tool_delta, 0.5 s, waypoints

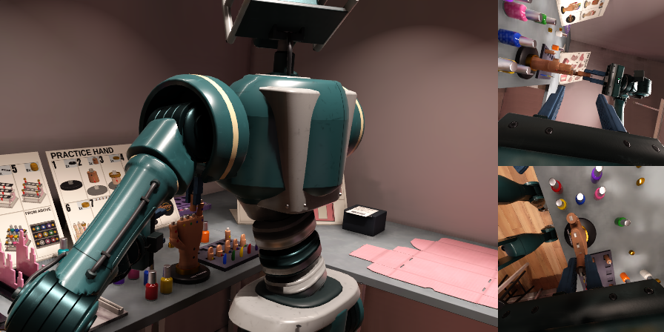R -119 321 1217, 0 100 0, -80 0 60, 15. L -172 344 1046, 26 0 97, 0 -100 0, 56. Base. Camera 527, 1 18 98, 100 -7 0

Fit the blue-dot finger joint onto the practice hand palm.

R498499509500500500493 L500500500
